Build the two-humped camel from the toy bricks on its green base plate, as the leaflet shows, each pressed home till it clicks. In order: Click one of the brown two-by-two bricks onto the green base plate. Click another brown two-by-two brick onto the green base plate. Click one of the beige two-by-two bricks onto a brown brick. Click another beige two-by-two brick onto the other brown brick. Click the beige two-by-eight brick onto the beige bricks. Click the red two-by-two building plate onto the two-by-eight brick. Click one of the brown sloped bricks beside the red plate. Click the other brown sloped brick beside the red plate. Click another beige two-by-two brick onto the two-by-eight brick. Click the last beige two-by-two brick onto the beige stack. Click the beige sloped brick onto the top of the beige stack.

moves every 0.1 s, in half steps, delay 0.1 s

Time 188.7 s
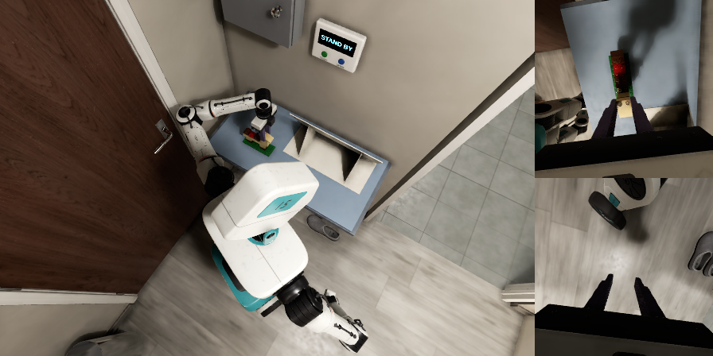C567 R561923246500600500543500590050e565785221 L488784425500600499554501584031e415730414

L500504500
L500504500
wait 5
L499508498
L499512498
L499514498
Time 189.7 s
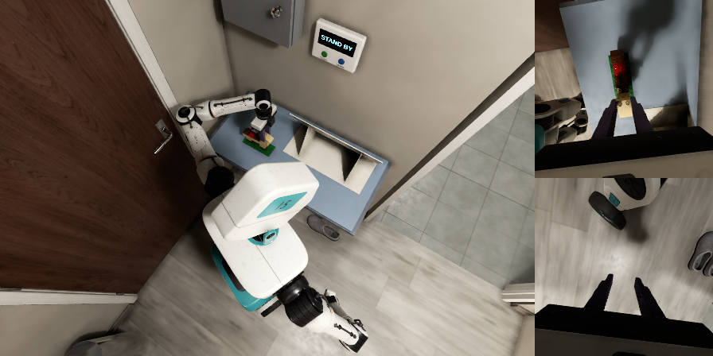C567 R561923246500600500543500590050e565785221 L488784425500600500554500584031e415730414

L499514498
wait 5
L499506498
L500502500
L499498498
L499496498
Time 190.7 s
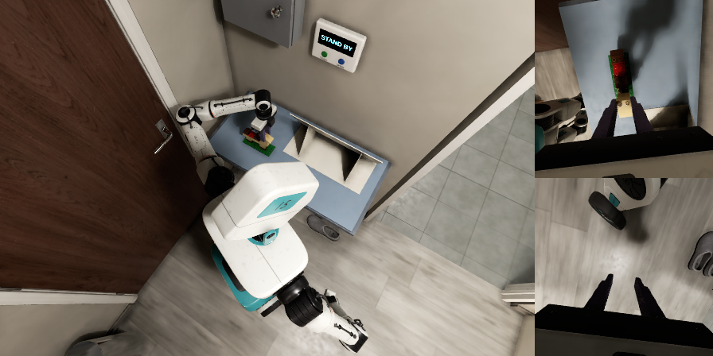C567 R561923246500600500543500590050e565785221 L488785425500600500554500584031e414730414

hold
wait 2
L500502500
hold
L500502500
L500502500500500500515
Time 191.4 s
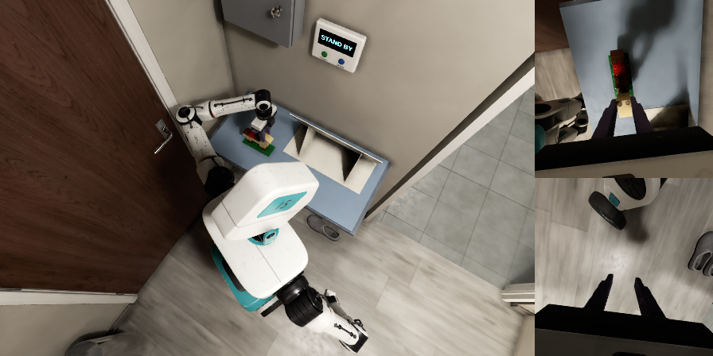C567 R561923246500600500543500590050e565784221 L488785425500600499554501584031e415730414

L500502500500500500513
hold
hold
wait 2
L500498500
L500488500
